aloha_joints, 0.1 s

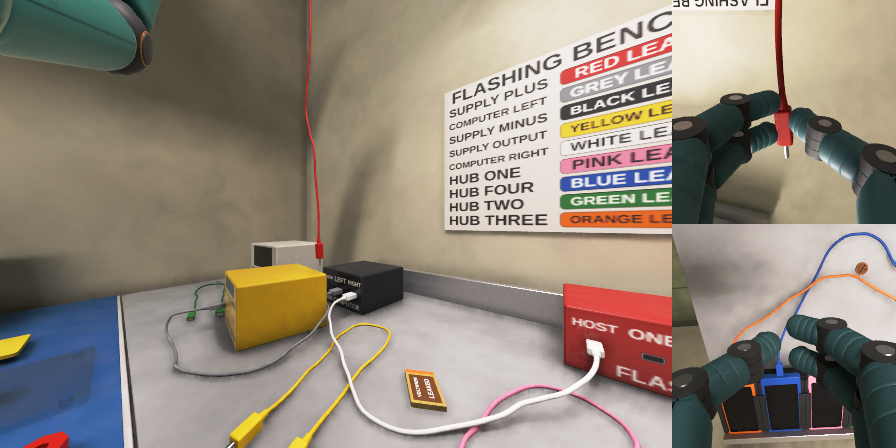R joints 97 121 -53 119 119 -99 -51, 339 -420 233, 0 0 -100, 18 98 0, 4, tips 0 -11 146, 12 10 147, -12 10 147. L joints 132 84 -20 78 -93 94 100, 477 345 685, 89 -40 -22, 41 91 0, 5, tips 0 11 146, 12 -10 147, -12 -10 147. Torso joints 405. Base. Head 36 0. Camera 172 53 186, 81 59 0, 59 -81 0
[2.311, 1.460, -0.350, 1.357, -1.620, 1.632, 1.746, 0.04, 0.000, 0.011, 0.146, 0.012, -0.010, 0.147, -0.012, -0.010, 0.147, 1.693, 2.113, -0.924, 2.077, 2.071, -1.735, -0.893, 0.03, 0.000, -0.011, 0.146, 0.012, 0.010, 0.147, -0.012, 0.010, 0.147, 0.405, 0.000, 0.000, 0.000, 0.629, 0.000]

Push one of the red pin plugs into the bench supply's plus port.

[2.295, 1.479, -0.343, 1.333, -1.604, 1.640, 1.713, 0.00, 0.000, 0.001, 0.142, 0.012, -0.002, 0.144, -0.012, -0.002, 0.144, 1.693, 2.113, -0.924, 2.077, 2.071, -1.735, -0.893, 0.03, 0.000, -0.011, 0.146, 0.012, 0.010, 0.146, -0.012, 0.010, 0.147, 0.405, 0.000, 0.000, 0.000, 0.627, 0.000]
